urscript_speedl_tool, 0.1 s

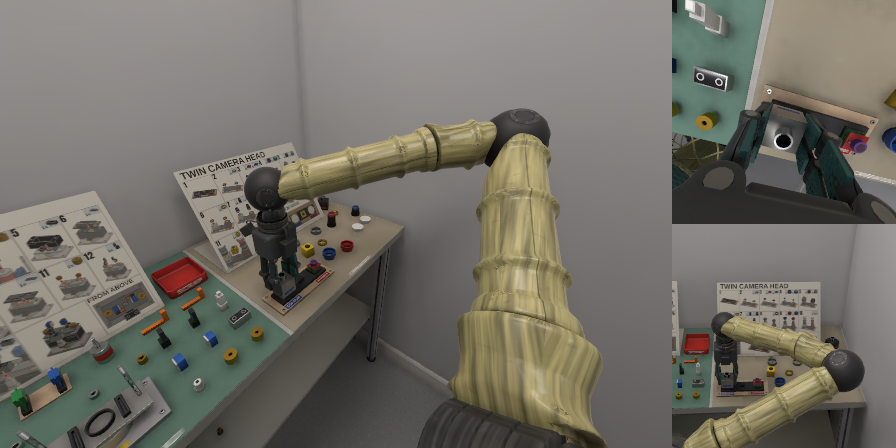R -129 428 461, 1 100 0, 61 -1 79, 42. Base. Head -41 31. Camera 491, 0 51 86, 100 0 0

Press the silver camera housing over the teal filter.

speedl(in_tool([0.005, 0.008, 0.022, 0.00, 0.00, 0.00]), a=5)
rq_move(190)
set_base([0.000, 0.000, 0.00])
set_head([0.00, 0.00])
